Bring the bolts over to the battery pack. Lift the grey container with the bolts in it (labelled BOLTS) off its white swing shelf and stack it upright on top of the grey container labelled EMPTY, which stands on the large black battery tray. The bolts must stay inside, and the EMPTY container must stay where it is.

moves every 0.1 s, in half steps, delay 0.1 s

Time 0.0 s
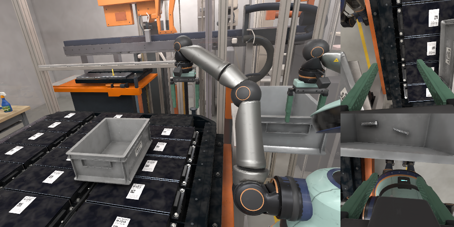C524 R608587414500600501597501475080e664561385 L511579448500600501403500525080e554554402

hold
R500494500 L500494500
R500482500e500482500 L500482500e500482500
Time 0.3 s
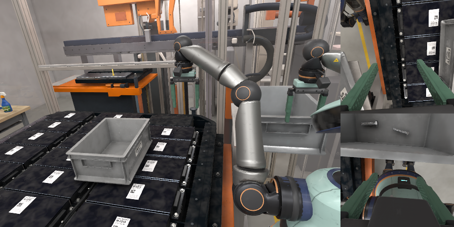C524 R608587414500600501597500475080e664561385 L511579448500600501403500525080e554554402

R500466500e502464500 L500466500e502464500
R500454500e498456500 L500454500e498456500
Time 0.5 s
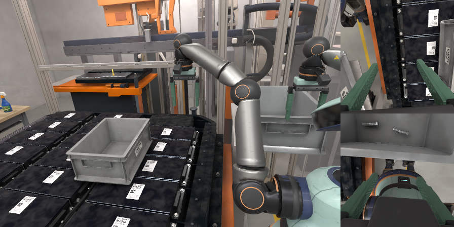C524 R608584414500600501597500475080e664559385 L511576448500600500403500525080e553553402

R500450500e493456497 L500448500e489456496
R498454500e496458499 L500454500e493458497
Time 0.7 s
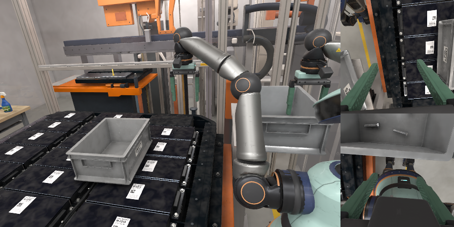C524 R608578414500600501597501475080e664554385 L511570448500600500403500525080e553548402

R500458500e500460500 L500460500e500458500
R502460500e502460500 L500460500e500460498
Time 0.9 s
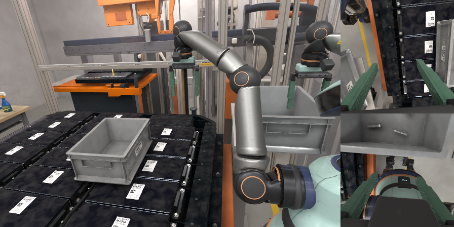C524 R607573414500600501597501475080e663550385 L511565448500600500403500525080e552543402

R502466500e504460501 L500464500e507462505
R500480500e509468504 L500480500e513468504
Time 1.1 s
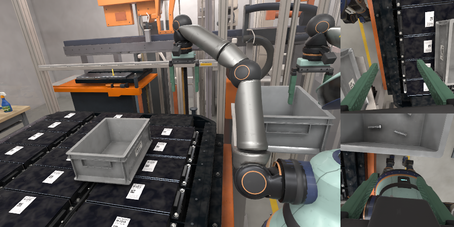C524 R608569414500600501597501475080e663545385 L511561448500600501403500525080e552538402

hold
hold
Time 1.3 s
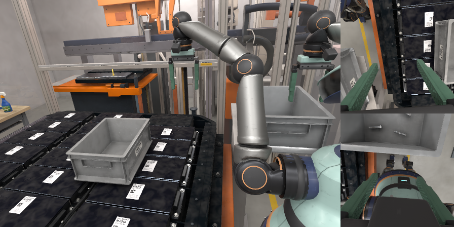C524 R608567414500600501597500475080e664542385 L511559448500600501403500525080e554535402

hold
hold
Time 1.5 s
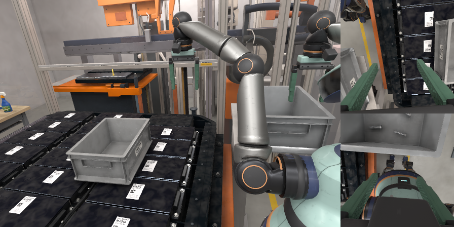C524 R608568414500600501597501475080e664541385 L511560448500600500403500525080e554534402

hold
L505500503500508500478
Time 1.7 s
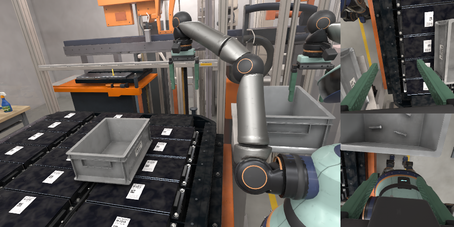C524 R608568414500600501597500475080e664541385 L511560448500600500403500525080e554534402

L511502506502516502500
L523506512502528502500
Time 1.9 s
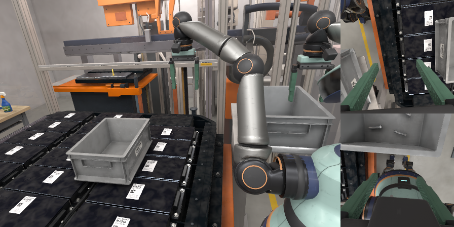C524 R608568414500600501597500475080e664541385 L511560448500600501404500529073e554534402

L531508517504542501500
L541512523505556503500
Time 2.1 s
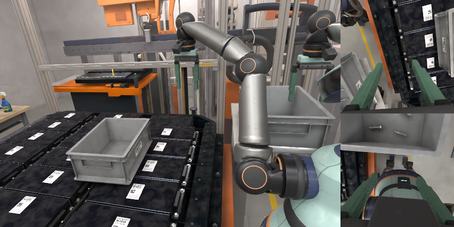C524 R608568414500600501597500475080e664541385 L514560450500600502408499540058e556534401

L550516530507568505500e529494481
L557518532507576505500e526494477
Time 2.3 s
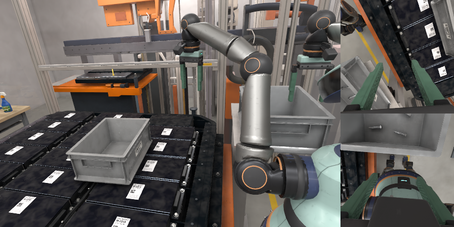C524 R608568414500600501597500475080e664541385 L519562453499600504420497560058e559534400

L558516530507578505500e523496480
L561516532507580503500e528502489
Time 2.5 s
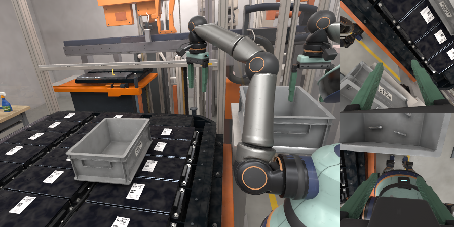C524 R608568414500600501597500475080e664541385 L525564456499600507441494581058e562533398

L561516534509580503500e529504493
L561518532509580503500e526504495
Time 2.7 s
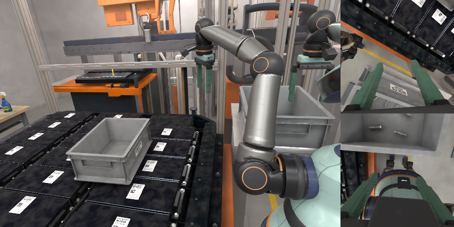C524 R608567414500600501597500475080e664541385 L532566460500600510468491594058e565533396

L561518532507582503500e522506500
L559516532506578501500e513504502
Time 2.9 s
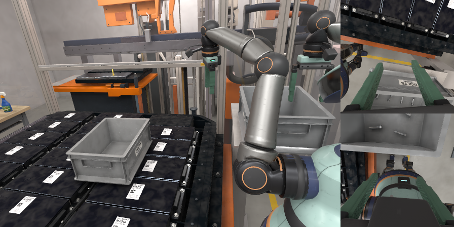C524 R608568414500600501597500475080e664541385 L539568463502599512499488599058e568534396

L561516532508580499500e510506508
L560516530507580495500e504508513
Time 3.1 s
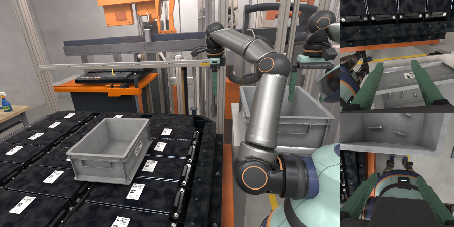C524 R608567414500600501597500475080e664541385 L546570467506599513528486595058e569534397

L562518529505580493500e502512522
L562518527505580493500e495512527
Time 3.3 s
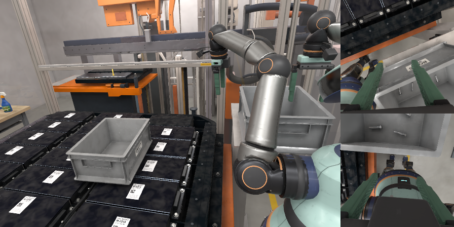C524 R608568414500600501597501475080e664541385 L552572470512598513555483581058e570535398

L564518527505580493500e498516533
L564516527504580491500e493518540
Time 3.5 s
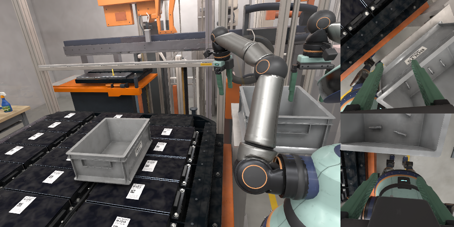C524 R608568414500600501597501475080e664541385 L559574473518598510577480561058e570537401

L562516527504580491500e490524546
L558514528505576493500e491530550
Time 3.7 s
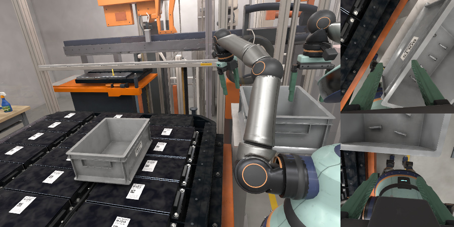C524 R608567414500600501597500475080e664541385 L566575476523597505591477535058e569539405

L553514525505572493500e493536552
L546518518503560493500e498534545
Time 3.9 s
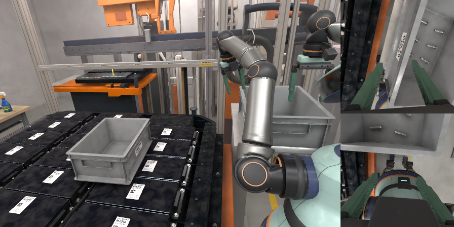C524 R608567414500600501597500475080e664541385 L573577479526597499596474507058e568542411

L535522514503546495500
L520522509501526496500
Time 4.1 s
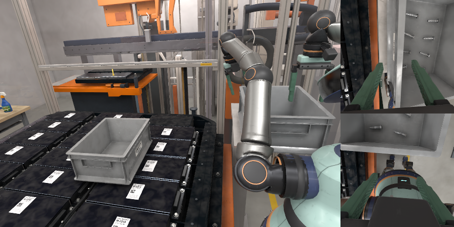C524 R608567414500600501597500475080e664541385 L577579481527596494595472486058e568546416

L509520504500512498500
L502512502
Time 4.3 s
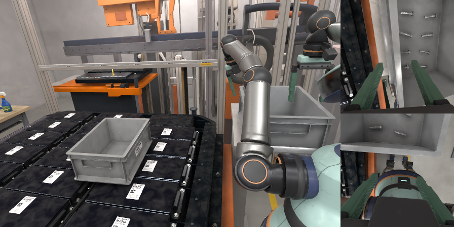C524 R608568414500600501597501475080e664541385 L579582481528596492593471478058e568548418

hold
hold
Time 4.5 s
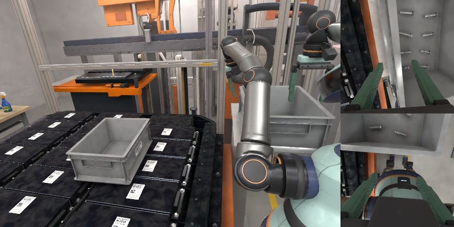C524 R608568414500600501597500475080e664541385 L579583481528596492593471477058e569549419

hold
hold
Le489494496
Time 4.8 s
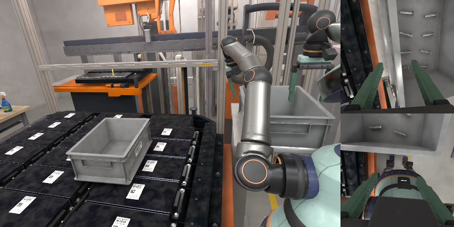C524 R608568414500600501597500475080e664541385 L579582481528596492593471478058e569548419

hold
L500506500
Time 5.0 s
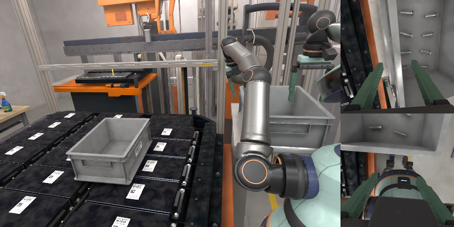C524 R608568414500600501597501475080e664541385 L579583481528596492593471478058e568548418

L504516499
L510532498
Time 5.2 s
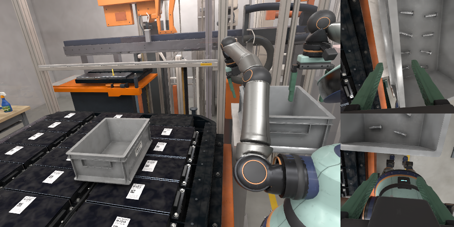C524 R608567414500600501597500475080e664541385 L579584481528596492593471478058e568548418

L516548497e536502485
L517560495e544504484
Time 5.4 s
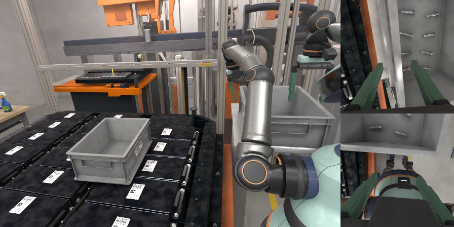C524 R608568414500600501597500475080e664541385 L580588481528596492593471478058e570547417

L518566497e538506487
L518566497e526504489
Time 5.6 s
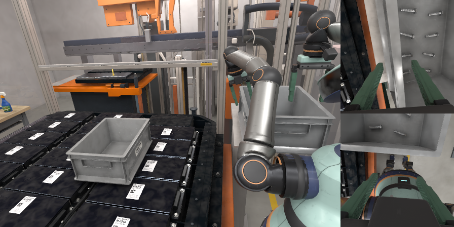C524 R608567414500600501597500475080e664541385 L582595481528596492593471478058e574548415

L515556495e512500490
L511540496e504496491
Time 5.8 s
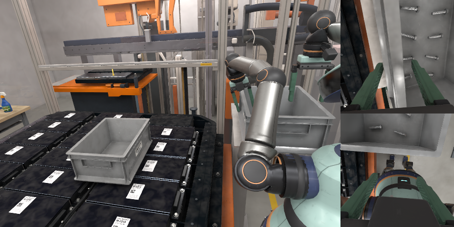C524 R608568414500600501597500475080e664541385 L584602480528596492593471478058e577548414

L508530499e499496496
L504516499e498498498
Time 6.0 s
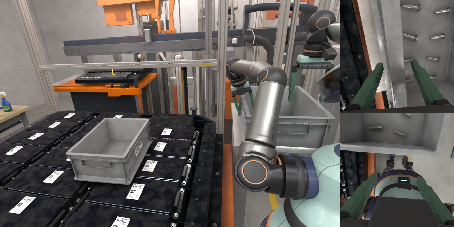C524 R608567414500600501597500475080e664541385 L586606480528596492593471478058e578548414

hold
hold
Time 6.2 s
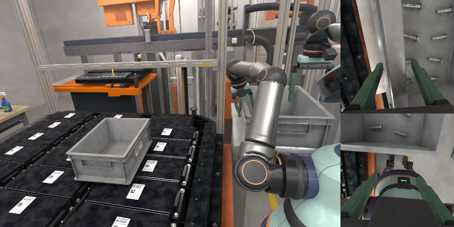C524 R608568414500600501597501475080e664541385 L586607480528596492593471478058e578548414

hold
hold
L500500500500500500460
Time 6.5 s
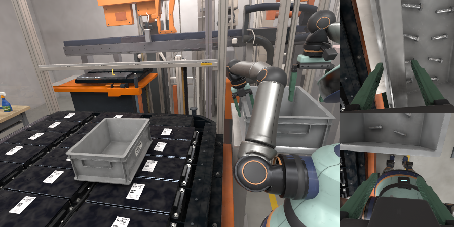C524 R608567414500600501597501475080e664541385 L586607480528596492593471478058e578548413

L500500500500500500460
L500500500500500500460
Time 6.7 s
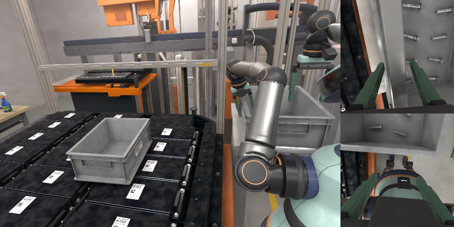C524 R608568414500600501597500475080e664541385 L586607480528596492593471478048e578548413

L500500500500500500460
L500500500500500500465
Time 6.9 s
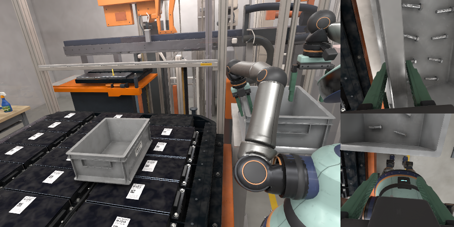C524 R608567414500600501597500475080e664541385 L586607480528596492593471478030e578548413

hold
hold
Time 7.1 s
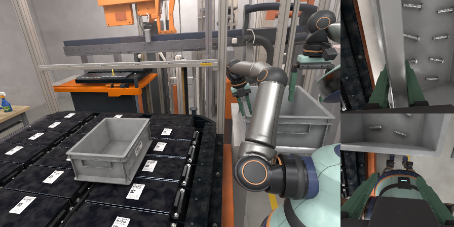C524 R608568414500600501597500475080e664541385 L586607480526596493594473478023e578548413

hold
L502498500
L502492500499500494500
L502484500499500492500e497502505
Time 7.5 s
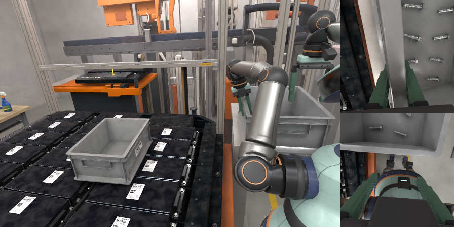C524 R608568414500600501597500475080e664541385 L586607480526596493594473478023e578548413

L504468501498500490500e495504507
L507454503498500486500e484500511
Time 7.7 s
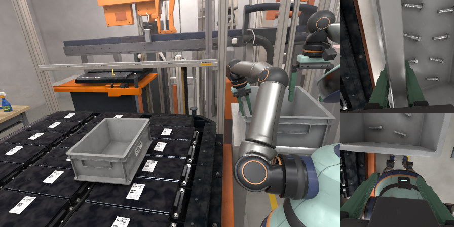C524 R608568415500600501597500475080e664541385 L586607480526596493594473478023e579548413

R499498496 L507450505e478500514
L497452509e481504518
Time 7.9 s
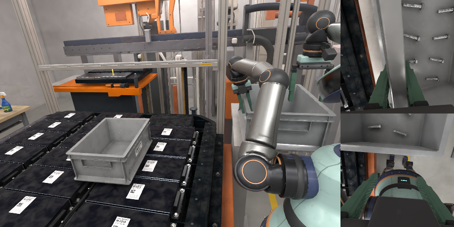C524 R608568415500600501597500475080e664541385 L587603481527596492593472478025e579549414

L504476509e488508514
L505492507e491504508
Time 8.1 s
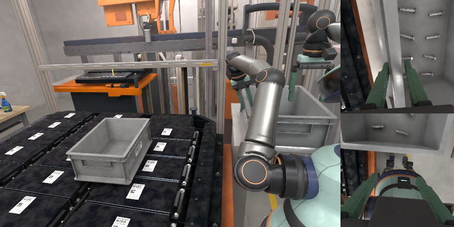C524 R607567414500600501597500475080e664541385 L586597481530595492592469478030e577549416

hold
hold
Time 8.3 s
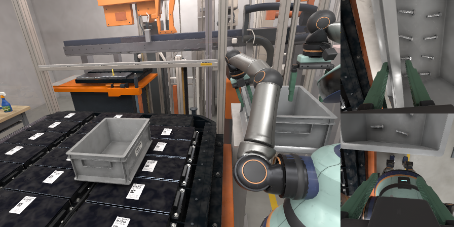C524 R608567414500600501597500475080e664541385 L587596482531595492592468478034e576550417

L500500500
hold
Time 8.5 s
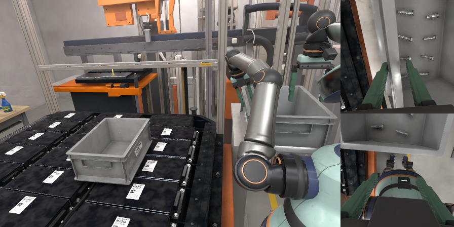C524 R608567414500600501597500475080e664541385 L587596482531595492592468478036e576550417

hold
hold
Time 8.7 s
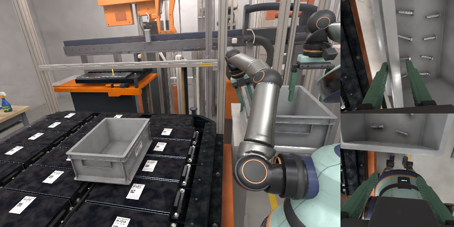C524 R608567414500600501597500475080e664541385 L586596482531595492592468478032e576550417

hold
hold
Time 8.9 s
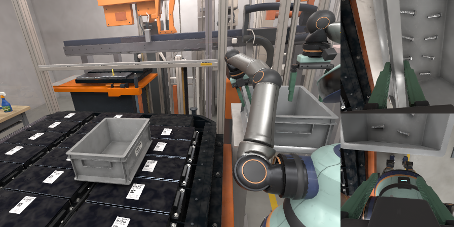C524 R608567414500600501597500475080e664541385 L586596482531595492592468478024e576550417

L504498497500500500533
hold
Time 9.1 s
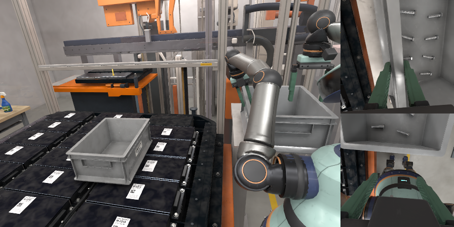C524 R608567414500600501597500475080e664541385 L586596482531595492592468478024e576550417

hold
hold
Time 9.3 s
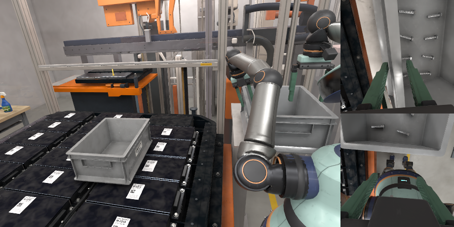C524 R608567414500600501597501475080e664541385 L587596482531595492592468478041e576550417

hold
hold
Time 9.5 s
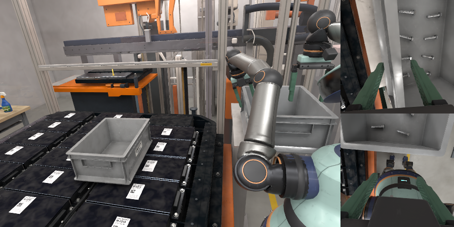C524 R608567414500600501597500475080e664541385 L587596482531595492592468478057e576550417

hold
Le490494500
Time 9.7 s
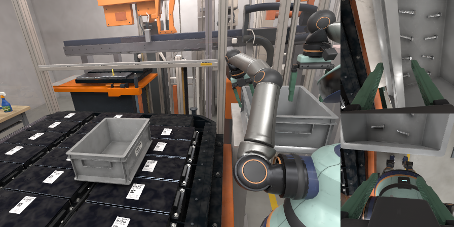C524 R608567414500600501597500475080e664541385 L587596482531595492592468478057e576550417

hold
L500502500e485490497
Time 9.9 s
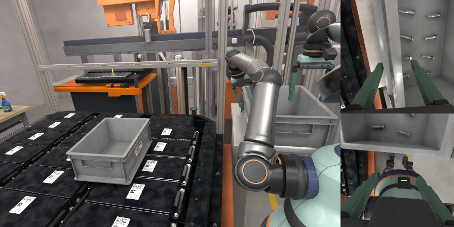C524 R608567414500600501597501475080e664541385 L587596482531595492592468478057e575549417

L502512498
L503524495500500502500
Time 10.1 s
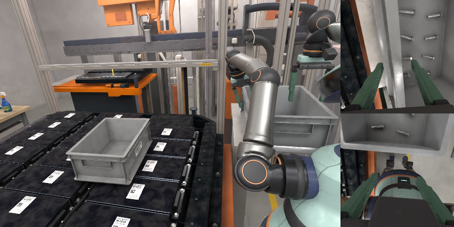C524 R608567414500600501597501475080e664541385 L587596482531595492592468478057e574548416

L509538494501502504500
L511546494501502504500
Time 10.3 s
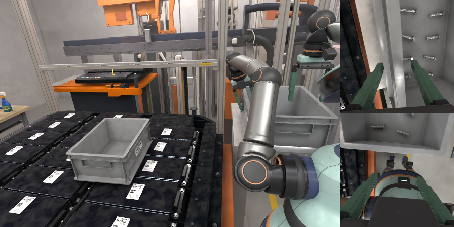C524 R608567414500600501597500475080e664541385 L587600481530595492592469478057e575548416

L507538495501500504500
L503526495
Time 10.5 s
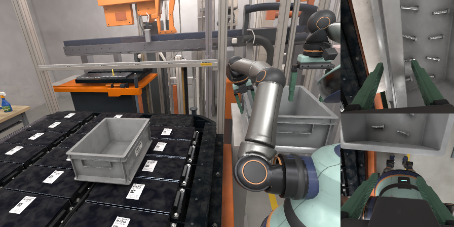C524 R608567414500600501597501475080e664541385 L589605481529595492593470477057e577549415

L502512498500500502500
hold
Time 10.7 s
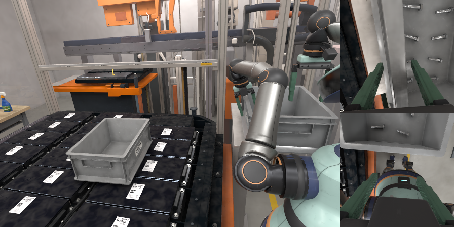C524 R608567414500600501597500475080e664541385 L589607480528596492593471477057e579549414

hold
L500500500500500500460
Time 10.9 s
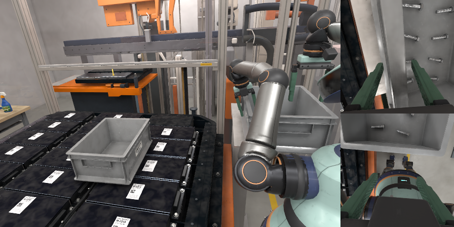C524 R608567414500600501597500475080e664541385 L589607480528596492593471477057e579549414

L500500500500500500460
L500500500500500500460
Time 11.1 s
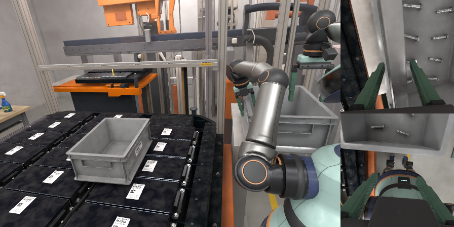C524 R608567414500600501597500475080e664541385 L589607480528596492593471477047e579549414

L500500500500500500460
L500500500500500500467
